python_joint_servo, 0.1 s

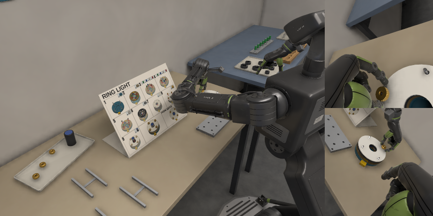R joints 89 85 -66 137 102 -68 10, 329 -231 1040, 0 2 -100, 71 71 1, 72, tips 15 -12 123, 15 105 124, 7 44 75, -10 40 67, -21 39 59. L joints 74 22 -73 83 62 -62 19, 574 0 907, 0 0 -100, -75 66 0, 8, tips 1 -30 125, 28 -64 125, 7 -44 72, -10 -41 64, -22 -40 57. Torso joints 386. Base. Camera -370 855 1614, 71 -44 -55, -54 -84 -2
right.servo_j([1.552, 1.488, -1.151, 2.396, 1.775, -1.191, 0.173])
right.gripper.move(0.072)
right.move_thumb(0.015, -0.012, 0.123)
right.move_index(0.015, 0.105, 0.124)
right.move_middle(0.007, 0.044, 0.075)
right.move_ring(-0.010, 0.040, 0.067)
right.move_little(-0.021, 0.039, 0.059)
left.servo_j([1.290, 0.378, -1.281, 1.448, 1.089, -1.091, 0.327])
left.gripper.move(0.008)
left.move_thumb(0.001, -0.030, 0.125)
left.move_index(0.028, -0.064, 0.125)
left.move_middle(0.007, -0.044, 0.072)
left.move_ring(-0.010, -0.041, 0.064)
left.move_little(-0.022, -0.040, 0.057)
torso.move(0.386)
base.move(0.000, 0.000, 0.000)

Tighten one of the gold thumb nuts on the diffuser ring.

right.move_thumb(0.016, -0.012, 0.123)
right.move_index(0.015, 0.106, 0.124)
left.gripper.move(0.017)
left.move_thumb(0.015, -0.024, 0.125)
left.move_index(0.015, -0.069, 0.125)
left.move_middle(0.007, -0.044, 0.071)
